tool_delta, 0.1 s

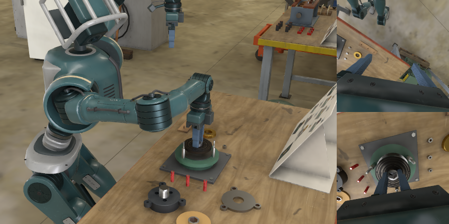R 112 736 1291, 0 100 0, 42 0 91, 27. L 24 528 1747, 0 100 0, 4 0 100, 110. Base. Camera 822, 1 44 90, 100 -2 0

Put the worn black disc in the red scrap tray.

R500500483500500500473 L500500500
